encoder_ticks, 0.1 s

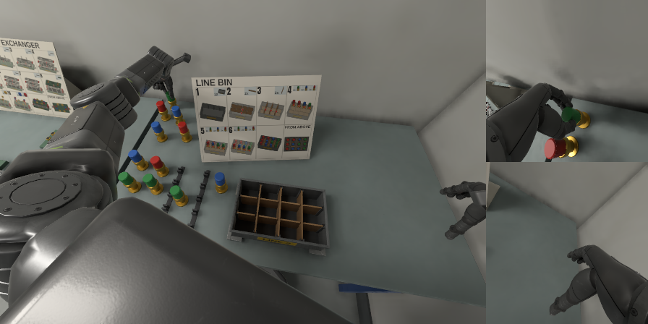R joints 63 78 -72 123 -127 61 -128, 427 -328 1026, 0 0 -100, 100 1 0, 96, tips 15 -12 123, 21 106 124, 4 106 125, -13 107 122, -28 104 102. L joints 62 50 -59 35 42 -57 57, 548 665 934, 0 0 -100, -44 -90 0, 24, tips 15 -28 124, 24 -66 125, 6 -67 125, -10 -40 62, -21 -39 56. Torso joints 396. Base. Head 28 56. Camera 55 34 1476, 49 26 -83, 47 -88 0
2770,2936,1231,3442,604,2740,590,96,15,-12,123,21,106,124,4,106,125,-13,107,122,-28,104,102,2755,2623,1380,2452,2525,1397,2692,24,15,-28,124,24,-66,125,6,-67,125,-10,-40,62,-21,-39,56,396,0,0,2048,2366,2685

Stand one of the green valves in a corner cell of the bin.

2770,2936,1231,3442,604,2740,590,96,15,-12,123,21,106,124,4,106,125,-13,107,122,-28,104,102,2757,2624,1381,2454,2524,1395,2692,9,17,-54,115,22,-52,121,6,-52,119,-10,-40,60,-21,-40,55,396,0,0,2048,2366,2684
